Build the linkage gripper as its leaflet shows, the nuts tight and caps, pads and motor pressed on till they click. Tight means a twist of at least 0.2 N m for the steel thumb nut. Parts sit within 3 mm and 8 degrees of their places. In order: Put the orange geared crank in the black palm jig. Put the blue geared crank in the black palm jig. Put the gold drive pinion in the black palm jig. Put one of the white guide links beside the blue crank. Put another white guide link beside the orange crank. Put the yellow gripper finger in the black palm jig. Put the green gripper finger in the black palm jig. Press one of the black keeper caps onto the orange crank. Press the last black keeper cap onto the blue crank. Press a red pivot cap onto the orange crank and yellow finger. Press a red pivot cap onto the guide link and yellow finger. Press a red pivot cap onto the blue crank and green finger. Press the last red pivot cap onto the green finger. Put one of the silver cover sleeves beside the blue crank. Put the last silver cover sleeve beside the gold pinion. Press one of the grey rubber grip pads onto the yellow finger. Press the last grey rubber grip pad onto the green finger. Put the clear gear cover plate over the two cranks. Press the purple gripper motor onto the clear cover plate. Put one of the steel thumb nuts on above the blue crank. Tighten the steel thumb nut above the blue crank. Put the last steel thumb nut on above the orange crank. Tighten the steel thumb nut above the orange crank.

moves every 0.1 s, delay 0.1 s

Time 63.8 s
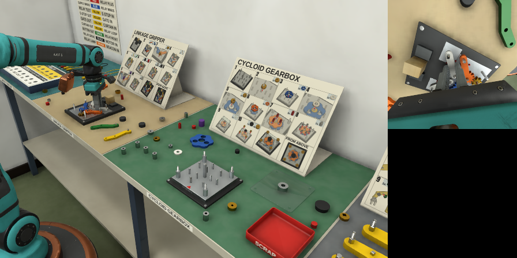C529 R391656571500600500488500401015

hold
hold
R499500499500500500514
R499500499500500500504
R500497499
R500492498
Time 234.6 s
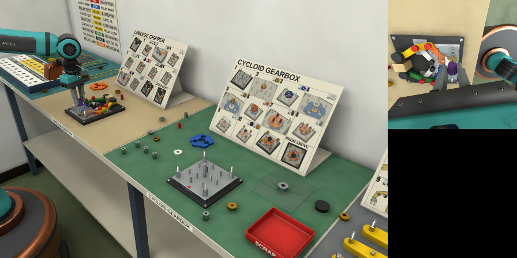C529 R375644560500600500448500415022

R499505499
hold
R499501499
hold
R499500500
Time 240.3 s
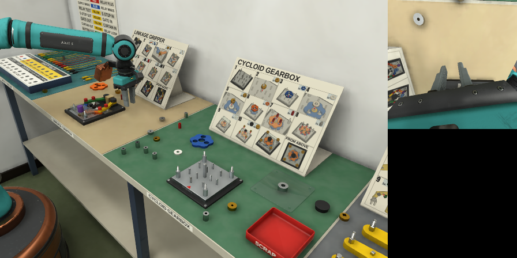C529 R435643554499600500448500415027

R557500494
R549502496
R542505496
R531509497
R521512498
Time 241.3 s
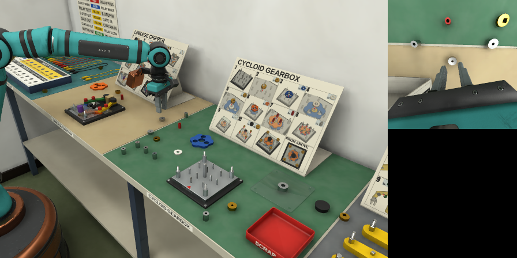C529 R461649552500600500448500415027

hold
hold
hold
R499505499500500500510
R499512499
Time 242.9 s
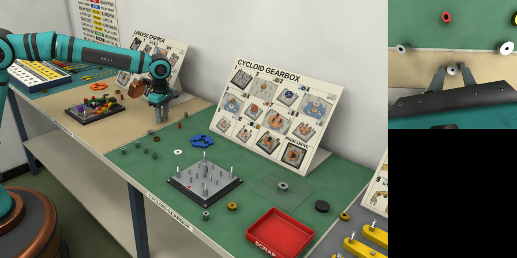C529 R461660551500600500448500415037

hold
hold
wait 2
R499494500
R499487499
R499479499
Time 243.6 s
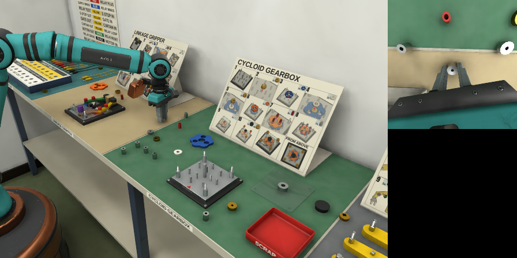C529 R462659552500600500448500415024

R498475499
R498477500
R499482500
R499488500
hold
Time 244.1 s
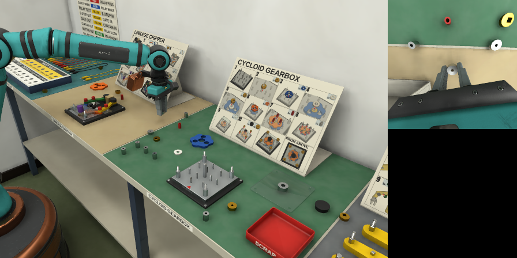C529 R461651552500600500448500415024

hold
hold
hold
R495490500500499500500
R489481501500498500500
R473475505500495500500
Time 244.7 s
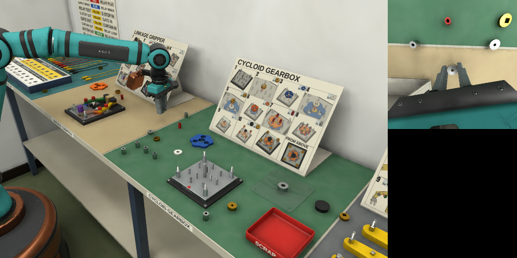C529 R461649552500600500449500414024

R455475508500491500500
R437481512500487500500
R425488514500485500500
R418495515500484501500
R416498516500483501500
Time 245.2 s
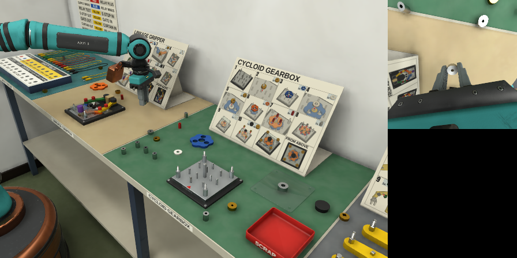C529 R437642557501600500464500407024

R416499516500483501500
R416498516501483501500
R416498516501483501500
R416498515500483501500
R420499515500484501500
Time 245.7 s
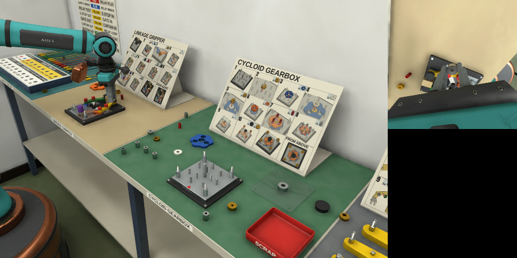C529 R402642564501600500488500401024

R424499514500485501500
R432499513500486501500
R438499512500487501500
R447500510500489500500
R455501509501491500500
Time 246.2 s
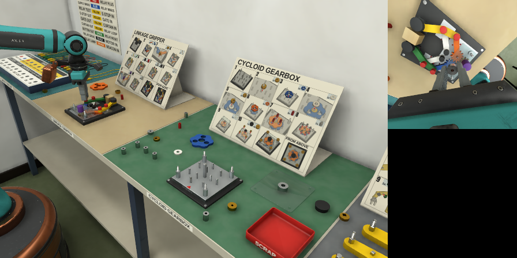C529 R375642570501600499508499400024

R465504506501493500500
R474507505501495501500
R484508503500497501500
R492508501
R497507500
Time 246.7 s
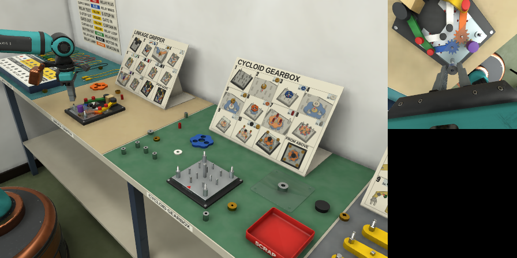C529 R364645572500600500515500401024

R499505499
R500503499
R500502499
hold
hold
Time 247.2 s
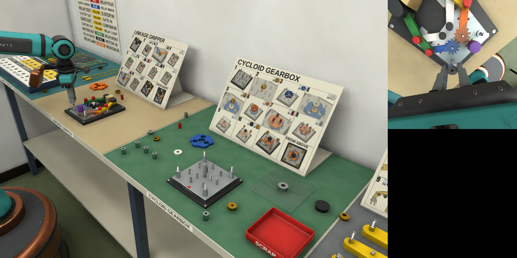C529 R364647572500600500515500401024

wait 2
R499501499
R499503499
R499505499
R500505500
R500505500
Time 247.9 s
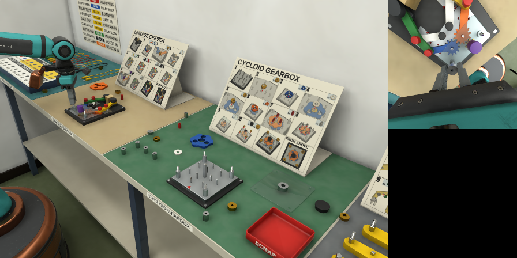C529 R364649572500600500515500401024

R499505500
R499505499
R499498499
hold
hold
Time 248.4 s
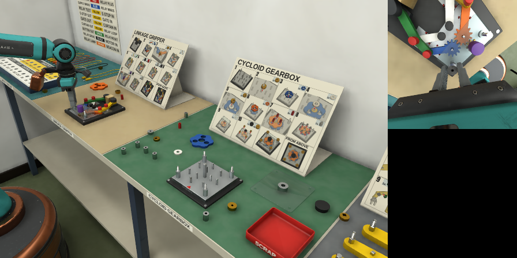C529 R365650572500600500515500401024

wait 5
R500498499
hold
hold
R499501500
R499504500
R499506500
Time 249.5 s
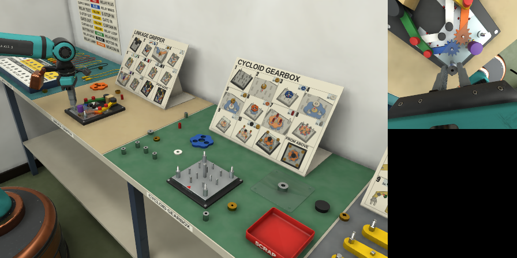C529 R365650572500600500515500401024

R499505499
R499503499
hold
hold
R500499499500522500500
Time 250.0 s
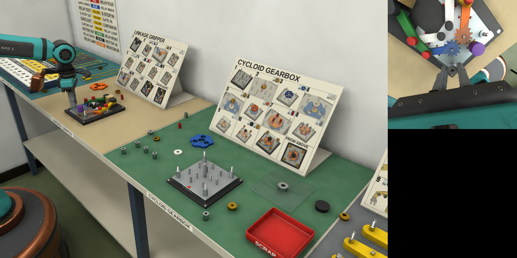C529 R365651572500600500515500401024

R500499499500545500500
R499500499500563500500
R499500499501569499500
R499500499501570499500
R499500499500570500500
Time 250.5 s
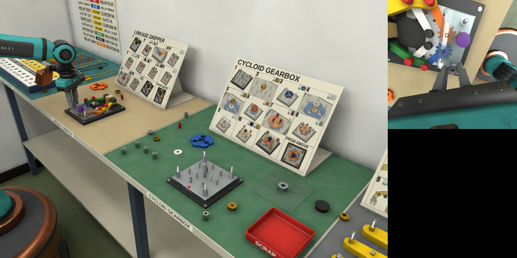C529 R364651572500600500449500414024

R499500499500570500500
R499500499500570500500
R499500499500570499500
R499500499500570499500
R499500499500570499500
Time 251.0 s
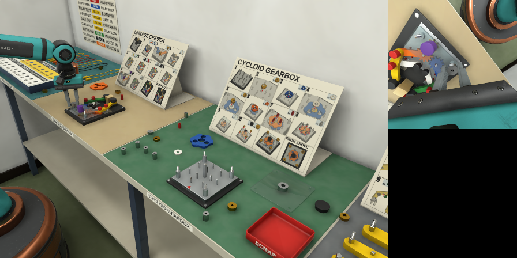C529 R364651572500600500400500498024

R499500500500570499500
R499500500500570499500
R499500500500570499500
R499500500500570499500
R499500500500570500500
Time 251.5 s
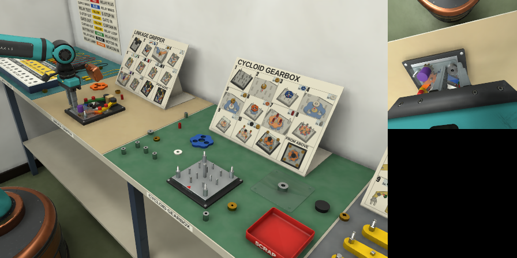C529 R364652572500600500445500584024

R499500500500570500500
R499500500500570500500
R500500500500570500500
R500500500500570500500
R500500500500570500500
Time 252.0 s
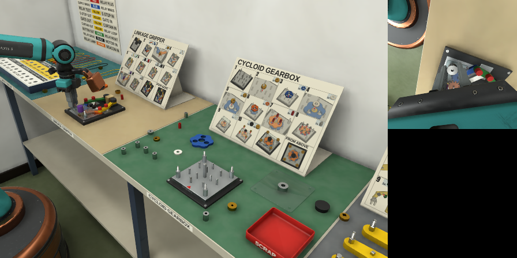C529 R364652572500600500542500591024

R500500500500570500500
R500500500500570500500
R500500500500570500500
R500500500500561500500
R500500500500549500500
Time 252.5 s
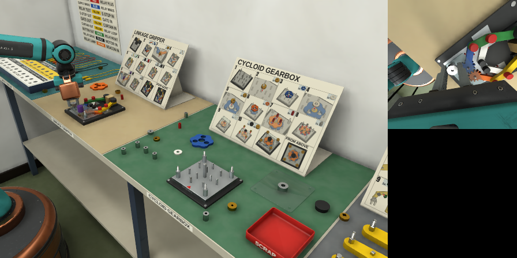C529 R364652572500600500599500513024

R500500500500531500500
R500500499500516500500
hold
hold
hold
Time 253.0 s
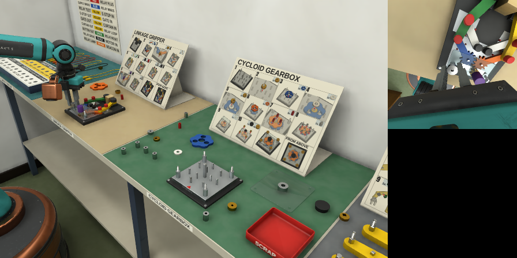C529 R364652572500600500597500477024

R499500499500477500514
R499500499500455500507
R499500498500436500500
R499499499500431500500
R499498499500430500500
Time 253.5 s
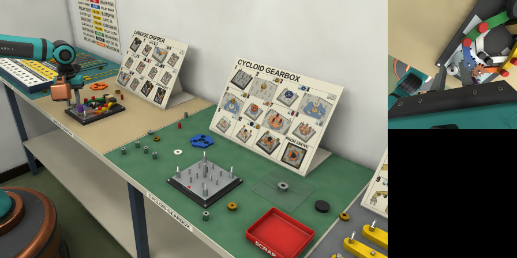C529 R364652572500600500597500525031

R499498499500430500500
R499499499500430499500
R499499499500430499500
R499499499500430499500
R500499499500430500500
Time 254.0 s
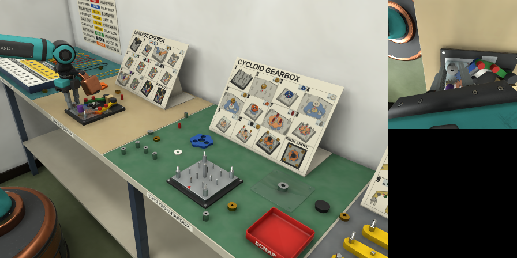C529 R364652572500600500530500595031

R500499499500430500500
R500499500501430500500
R499499500501430500500
R499499499501430500500
R499499499500430500500
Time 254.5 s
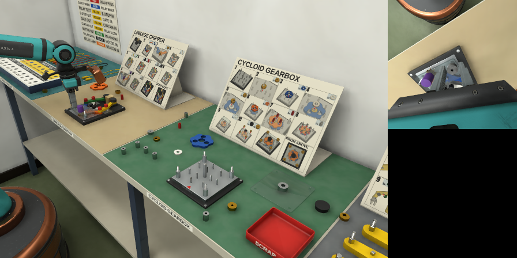C529 R364652572500600500435500576031

R499499499500430500500
R499499499500430500500
R499499499500430500500
R500499499500430500500
R500499500500430500500
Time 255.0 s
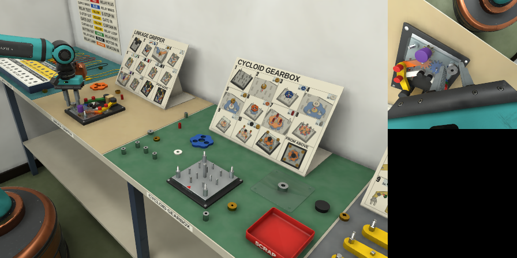C529 R364652572501600500401501485031

R500499500500430501500
R499499500499430501500
R499499499499430500500
R499499499500431500500
R499499499500439500500
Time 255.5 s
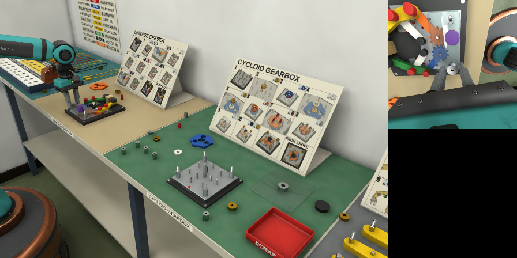C529 R364652572500600500460500408031

R500499499500451500500
R500499500499469500500
R500499500500484500500
R499499500
R499499499500499500500
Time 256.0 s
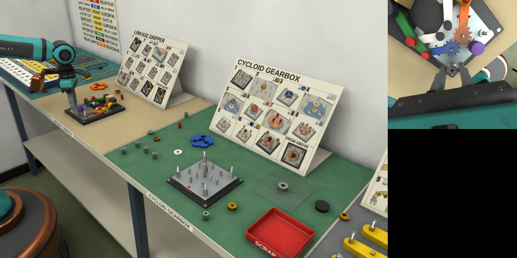C529 R364652572500600500515500401031

hold
hold
R499499500500523500469
R499499500500545500500
R499499499500563500500
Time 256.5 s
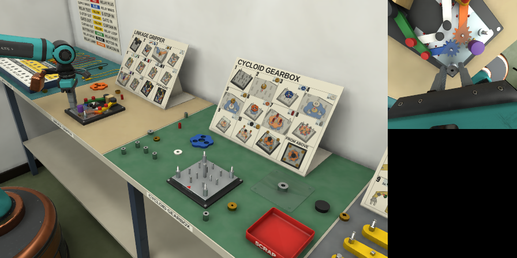C529 R364652572500600500496500400023

R499499499500569500500
R499499499500570500500
R499499499500571500500
R499499499500570500500
R499499499500570500500
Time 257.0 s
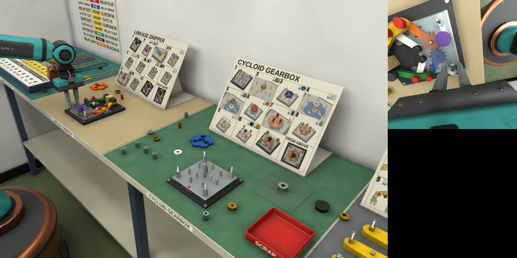C529 R364652572500600500413500450023

R499499499500570500500
R499499499500570500500
R499499499500570500500
R499499499500570500500
R499499499500570500500
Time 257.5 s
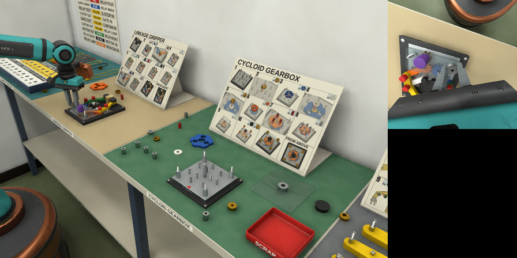C529 R364652572500600500411500547023

R499498499500570500500
R499498499500570500500
R499498499500570500500
R499498499500570500500
R500498499500570500500
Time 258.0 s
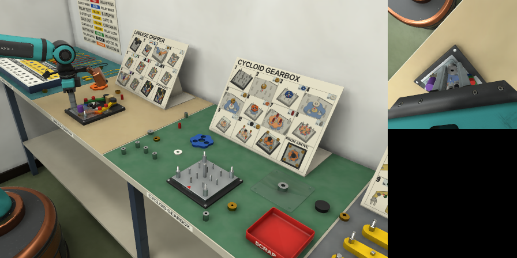C529 R364652572500600500492500600023

R500498499500570500500
R500498499500570500500
R499498499500570500500
R499498499500570500500
R499498499500570500500
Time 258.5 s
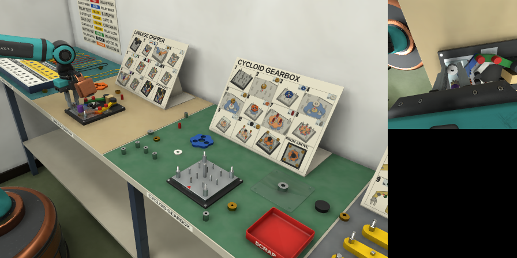C529 R364652572500600500580500559023

R499498499500570500500
R499498499500561500500
R499498499500549500500
R499498499500531500500
R499498499500516500500
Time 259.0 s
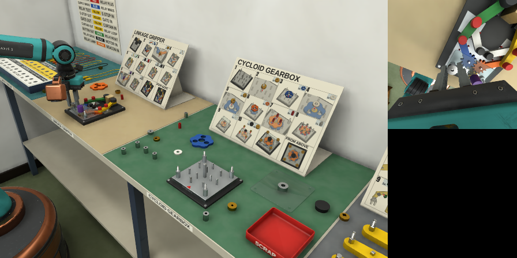C529 R364652572500600500598500482023

hold
hold
hold
R499498499500478500515
R499498499500455500507
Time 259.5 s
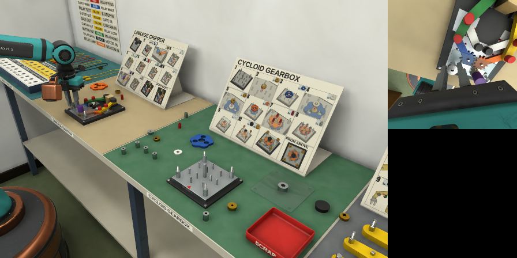C529 R364652572500600500598500481034

R500498499500436500500
R500499500500431500500
R500499500500430500500
R499499500500430499500
R499499499500430499500
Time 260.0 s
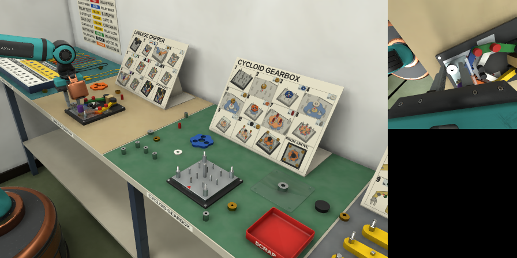C529 R364652572499600500572500569030

R499499499500430499500
R499499499500430499500
R499499499500430500500
R499499499500430500500
R499499499500430500500
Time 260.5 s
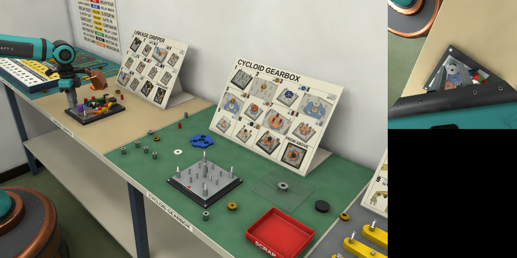C529 R364652572500600499480500598030

R500499500501430500500
R500499500501430500500
R500499499500430500500
R499499499500430500500
R499499499500430500500
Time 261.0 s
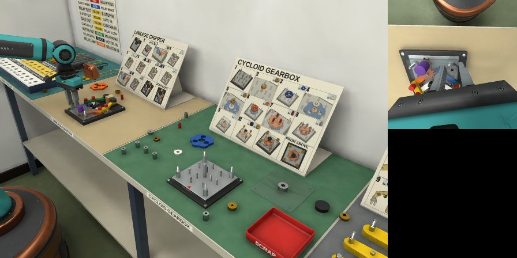C529 R364652572501600500406501535030

R499499499500430500500
R499499499500430500500
R499499499500430501500
R499499500500430501500
R500499500500430501500
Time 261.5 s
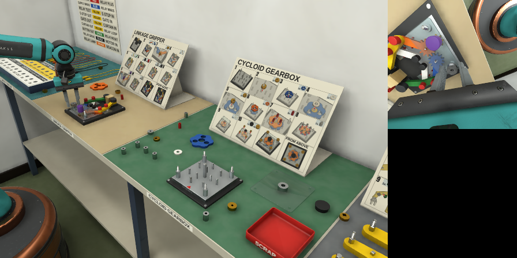C529 R364652572500600500421500439030

R500499500500430500500
R500499499500431500500
R499499499500439500500
R499499499499451500500
R499499500499469500500
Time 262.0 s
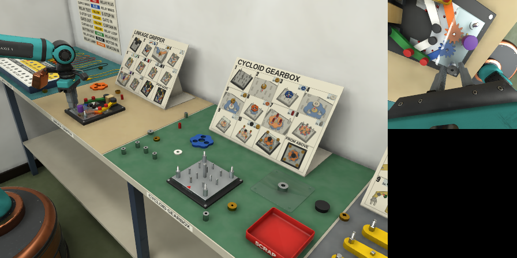C529 R364652572500600501501501400030

R500499500499484500500
hold
hold
R499499499
hold
R499499499501509499470
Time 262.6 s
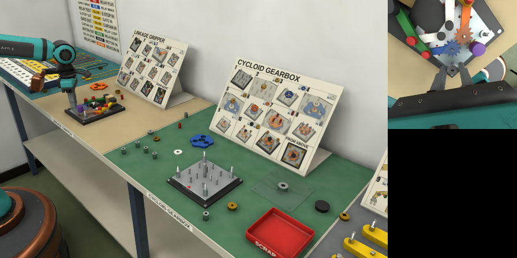C529 R364652572500600500515500401030

R499499499501529499500
R499499499500550500500
R499499499500564500500
R499499499500569500500
R499499499501570500500
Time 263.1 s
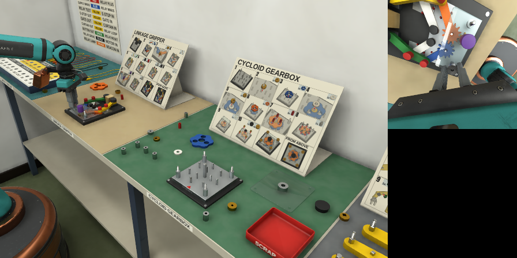C529 R364652572500600500461500408023

R499499500501570500500
R499499500501570500500
R499499500501570500500
R499499500500570500500
R499499500500570500500
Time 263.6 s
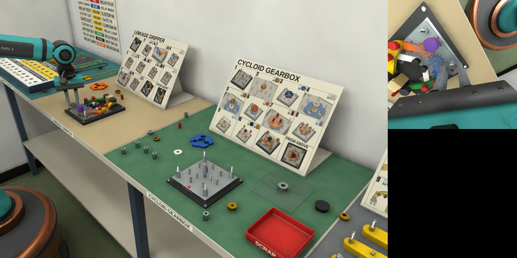C529 R364652572500600500401500484023

R499499500500570500500
R500499500500570499500
R500499500500570499500
R500499500500570499500
R500499500500570499500
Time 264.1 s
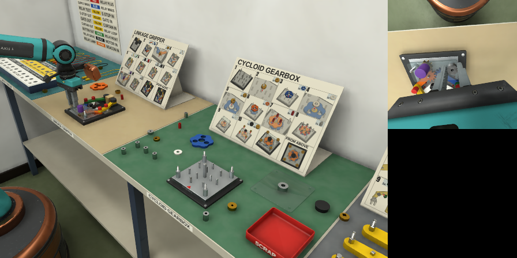C529 R364652572500600500434500575023

R500499500500570499500
R500499499500570499500
R500499499500570499500
R500499499500570500500
R500499499500571500500
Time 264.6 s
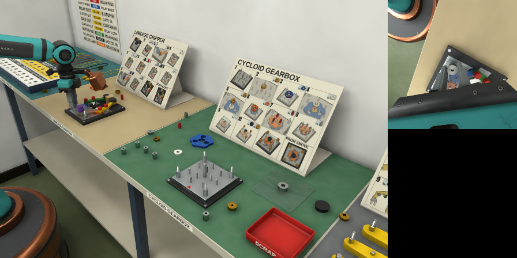C529 R364652572500600500528500596023

R500499499500571500500
R500499499500570500500
R500499499500570500500
R500499499500567500500
R500499499500558500500
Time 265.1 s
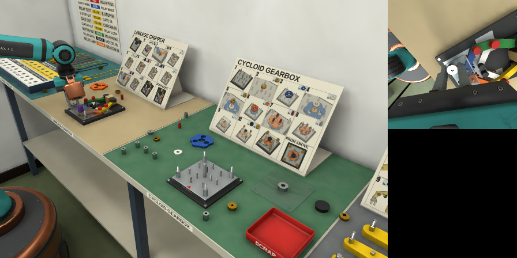C529 R364652572500600500596500527023

R499499499500544500500
R499499499500526500500
hold
R499499499500504500500
hold
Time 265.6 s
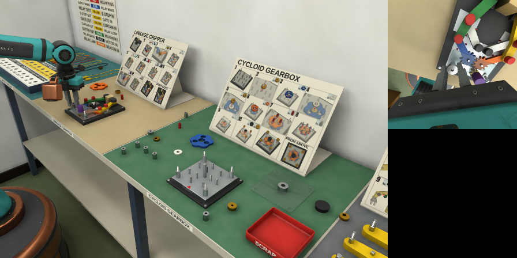C529 R364652572500600500597500478023

hold
R499499499500496500515
R499499499500477500507
R500499499500454500500
R500499499500437500500
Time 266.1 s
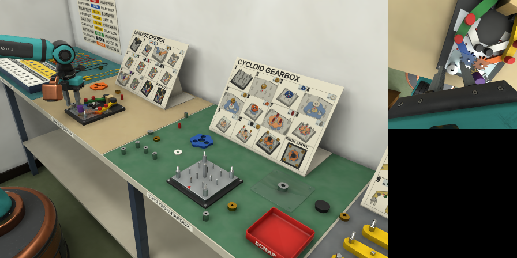C529 R364652572500600500599500489030

R500499500500429500500
R499499500500428500500
R499499500500427499500
R499499499500428499500
R499499499500428499500
